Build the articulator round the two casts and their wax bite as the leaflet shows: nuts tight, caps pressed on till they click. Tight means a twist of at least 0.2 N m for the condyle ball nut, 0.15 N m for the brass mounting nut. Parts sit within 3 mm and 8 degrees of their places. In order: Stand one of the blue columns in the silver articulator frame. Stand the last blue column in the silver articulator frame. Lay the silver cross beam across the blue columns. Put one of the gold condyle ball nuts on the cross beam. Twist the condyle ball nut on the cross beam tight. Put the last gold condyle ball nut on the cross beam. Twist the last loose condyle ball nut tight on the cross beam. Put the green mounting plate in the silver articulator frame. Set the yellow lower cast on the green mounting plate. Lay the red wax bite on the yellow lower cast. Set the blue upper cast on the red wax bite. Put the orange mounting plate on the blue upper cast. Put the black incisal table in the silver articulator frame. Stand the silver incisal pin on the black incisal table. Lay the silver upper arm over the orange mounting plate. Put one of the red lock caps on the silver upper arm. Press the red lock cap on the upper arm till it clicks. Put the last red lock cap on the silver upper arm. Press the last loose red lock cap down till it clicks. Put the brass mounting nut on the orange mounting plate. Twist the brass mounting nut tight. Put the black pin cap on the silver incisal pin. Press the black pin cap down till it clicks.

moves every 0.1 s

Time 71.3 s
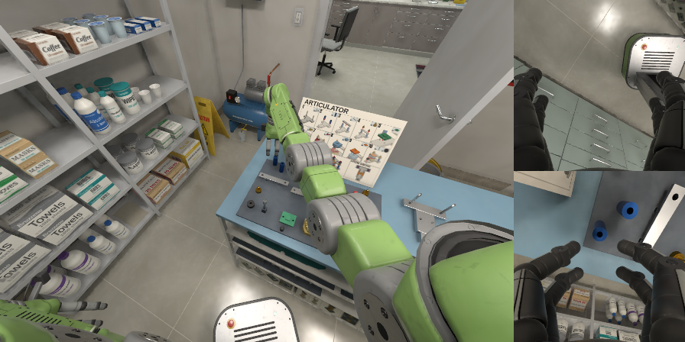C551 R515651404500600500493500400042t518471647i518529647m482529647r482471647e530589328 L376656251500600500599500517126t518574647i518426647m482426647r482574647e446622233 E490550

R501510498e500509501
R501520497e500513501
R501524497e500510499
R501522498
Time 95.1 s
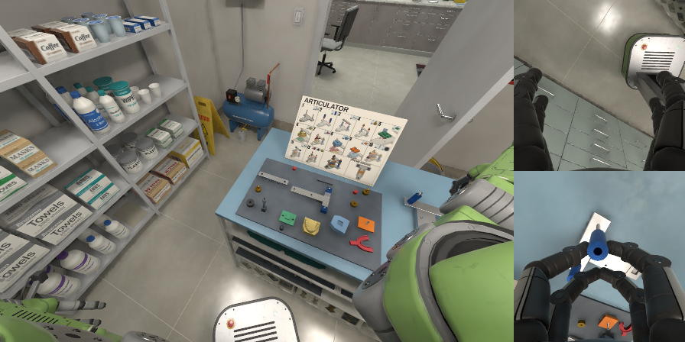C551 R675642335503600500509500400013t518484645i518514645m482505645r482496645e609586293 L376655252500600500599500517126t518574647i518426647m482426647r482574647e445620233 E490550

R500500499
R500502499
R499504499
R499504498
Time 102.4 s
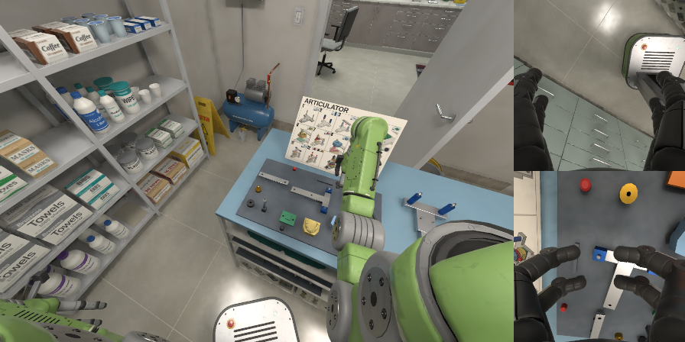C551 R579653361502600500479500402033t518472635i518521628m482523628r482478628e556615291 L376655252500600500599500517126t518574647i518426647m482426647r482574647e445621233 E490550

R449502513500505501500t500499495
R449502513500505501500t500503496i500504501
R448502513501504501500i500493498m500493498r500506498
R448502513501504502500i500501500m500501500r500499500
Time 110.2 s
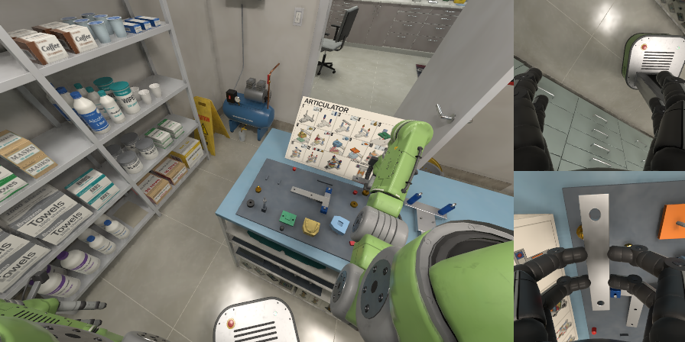C551 R612652355500600500457500410019t518481630i518516630m482517630r482482630e570613293 L376655251500600500599500517126t518574647i518426647m482426647r482574647e445621233 E490550

R552495486
R552495486
R552495486
R551495486
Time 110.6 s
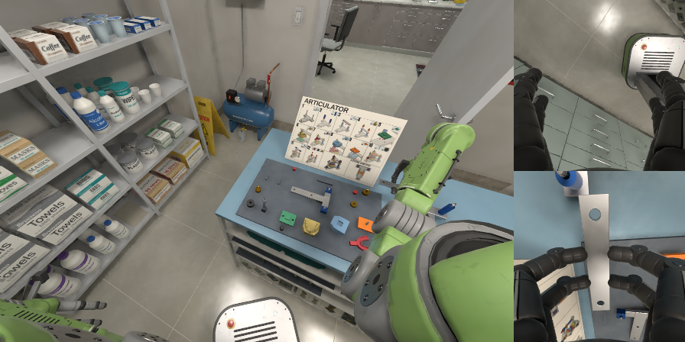C551 R634651349500600500457500410019t518481630i518516630m482517630r482482630e583608294 L376655251500600500599500517126t518574647i518426647m482426647r482574647e445621233 E490550

R551495487500501499500
R552495487
R551495487
R549497487501501498500e529471500 Le500501500
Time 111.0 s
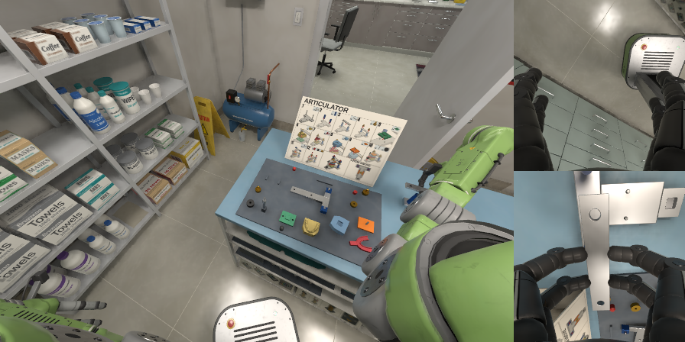C551 R657650344500600499456499410019t518481630i518516630m482517630r482482630e597600295 L376655251500600500599500517126t518574647i518426647m482426647r482574647e445621233 E490550

R544501488
R529507492
R513513496
R503509499
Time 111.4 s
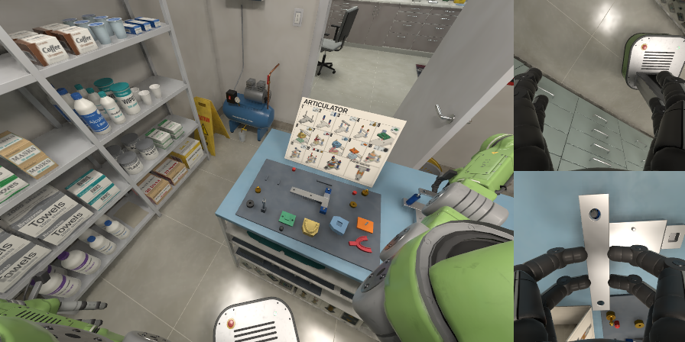C551 R668655341500600499455499411019t518481630i518516630m482517630r482482630e605593296 L376656252500600500599500517126t518574647i518426647m482426647r482574647e444622233 E490550

hold
R498499500
hold
hold
hold
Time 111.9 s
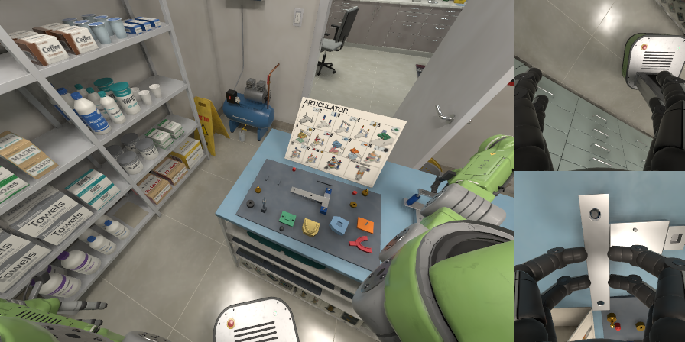C551 R668655341501600500455500411019t518481630i518516630m482517630r482482630e605594295 L376656252500600500599500517126t518574647i518426647m482426647r482574647e445622233 E490550

R498498499
hold
hold
hold
R499499499
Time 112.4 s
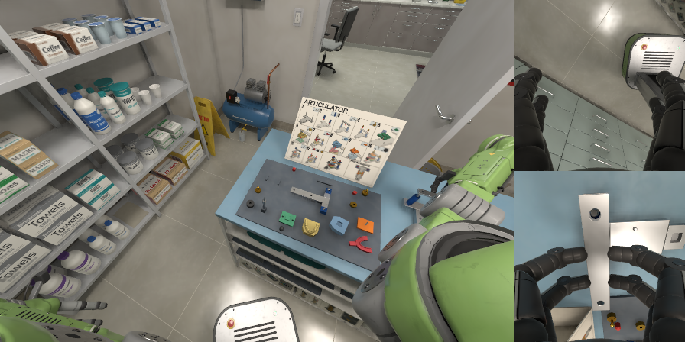C551 R668655341501600500455500411019t518481630i518516630m482517630r482482630e605594295 L376656252500600500599500517126t518574647i518426647m482426647r482574647e445622233 E490550

R499501499500500499500
hold
R498499499
hold
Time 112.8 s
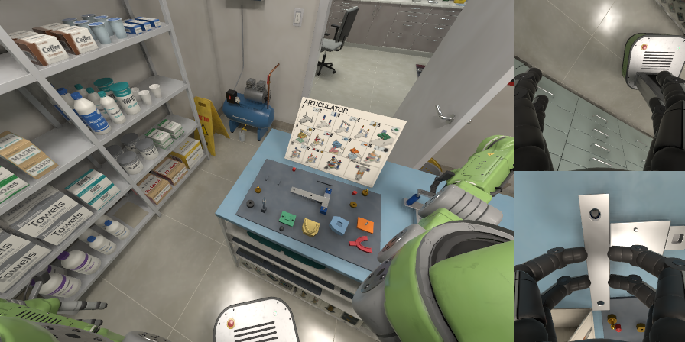C551 R668656342502600500455501411019t518481630i518516630m482517630r482482630e604595295 L376656252500600500599500517126t518574647i518426647m482426647r482574647e445622233 E490550

hold
R499501498
R500504498500500501500
R499507498
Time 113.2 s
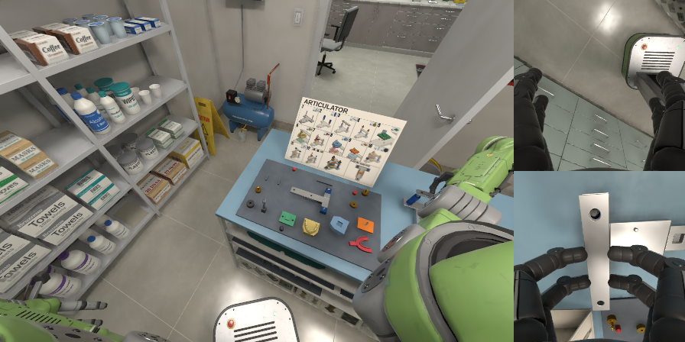C551 R668657341502600499455500411019t518481630i518516630m482517630r482482630e605595295 L376656252500600500599500517126t518574647i518426647m482426647r482574647e445622233 E490550

R499509499
R499510499e500510500
R499507498e501509500
R499504498e500505500
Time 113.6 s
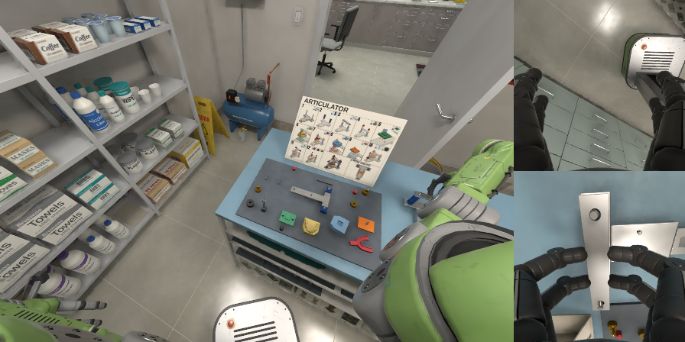C551 R668660341501600499455500411019t518481630i518516629m482517630r482482630e605596295 L376655251500600500599500517126t518574647i518426647m482426647r482574647e445620233 E490550

Re501500500
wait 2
Rt500505498i500493497m500491496r500509496
Rt500502499i500497499m500497499r500503499
Rt500499500i500501500m500501500r500499500
